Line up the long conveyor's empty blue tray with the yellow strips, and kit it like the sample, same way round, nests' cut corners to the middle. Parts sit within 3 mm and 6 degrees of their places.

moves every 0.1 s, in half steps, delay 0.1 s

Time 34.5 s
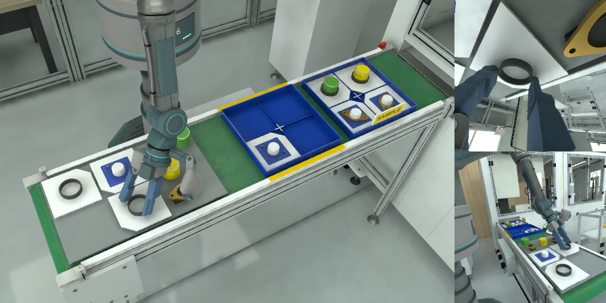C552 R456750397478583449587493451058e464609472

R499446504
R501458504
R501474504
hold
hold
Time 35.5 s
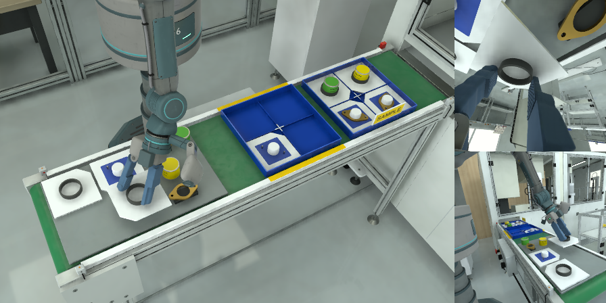C552 R458740400479583448588494454058e464601475

R557490560500474500500
R568490574500468500500
R574490581500464500500
R574492585502464498500
R576492585502464498500
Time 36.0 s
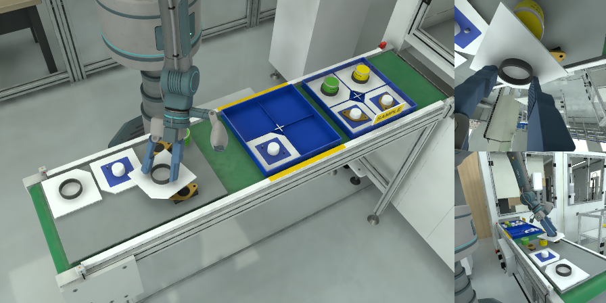C552 R476738419495583444598493482058e472593481

R576492583500462500500
R574492583500462500500
R572494585502462500500
R572496585502464500500
R574496585500464500500
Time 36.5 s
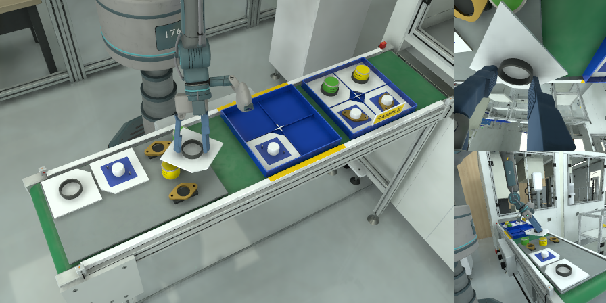C552 R496737442515583446598493516058e482589487

R572498585500462500500
R572500585502462500500
R570502584502462500500
R570504584500462500500
R568506584500462498500
